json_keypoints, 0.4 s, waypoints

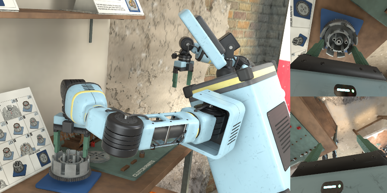R 480 -386 223, 0 0 -100, -16 -99 0, 110. L 438 458 111, 0 0 -100, -93 -36 0, 88. Base. Camera -372 1327 602, 51 -83 -24, -83 -54 9
{"right": {"points": [479.9, -386.5, 343.3, 490.5, -322.1, 223.5, 469.8, -450.4, 223.2]}, "left": {"points": [438.0, 457.4, 231.4, 387.1, 438.3, 111.4, 488.4, 477.0, 111.3]}, "base": [0.0, 0.0, 0.000]}

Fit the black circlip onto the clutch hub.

{"right": {"points": [480.1, -386.6, 343.2, 490.7, -322.1, 223.3, 470.0, -450.5, 223.0]}, "left": {"points": [437.3, 457.6, 251.9, 386.2, 438.4, 132.1, 487.5, 477.2, 131.8]}, "base": [-0.1, 0.1, 0.000]}
